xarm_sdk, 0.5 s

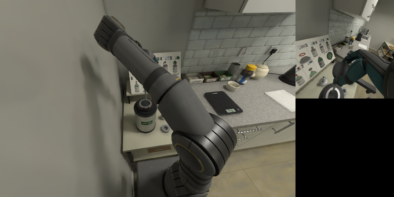R 445 104 1256, 49 3 -87, 15 -99 5, 51, tips 13 5 105, 18 67 105, 4 70 105. Base. Camera 20 149 1480, 70 -9 -71, -13 -99 0
arm.set_servo_cartesian([444.8, 104.4, 1256.3, 176.6, -29.4, 10.6])
arm.set_gripper_position(538)
arm.move_thumb(12.8, 4.9, 104.6)
arm.move_index(18.1, 67.4, 105.3)
arm.move_middle(3.6, 69.6, 105.2)
base.move(0.0, 0.0, 0.0)

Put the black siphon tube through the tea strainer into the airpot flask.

arm.set_servo_cartesian([439.5, 106.0, 1255.5, 176.7, -29.1, 8.8])
arm.set_gripper_position(382)
arm.move_thumb(13.3, 18.4, 104.0)
arm.move_index(17.6, 58.9, 104.4)
arm.move_middle(3.8, 64.1, 104.4)
base.move(0.0, 0.1, 0.0)
